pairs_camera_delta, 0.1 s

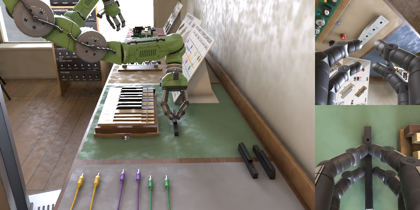R 63 36 972, 2 99 -14, -100 2 -3, 0, tips 18 -5 147, 18 8 147, -18 14 147, -18 -12 147. L -218 -435 1537, 19 57 80, -66 -53 53, 15, tips 19 16 146, 18 -16 146, -18 -16 146, -18 15 146. Base. Camera 486, 0 -91 -42

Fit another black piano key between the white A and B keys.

R: position x=+0 y=-24 z=-11 rotation rx=+0.0 ry=+0.0 rz=+0.1 thumb thumb_x=+0 thumb_y=+14 thumb_z=-8 index index_x=+0 index_y=-18 index_z=-10 middle middle_x=+0 middle_y=-20 middle_z=-9 ring ring_x=+0 ring_y=+20 ring_z=-10 | L: position x=+0 y=+0 z=+0 grip=+1 thumb thumb_x=+0 thumb_y=-1 thumb_z=+0 index index_x=+0 index_y=+1 index_z=+0 middle middle_x=+0 middle_y=+1 middle_z=+0 ring ring_x=+0 ring_y=+0 ring_z=+0 | base forward=+0 left=+0 turn_left=+0.0
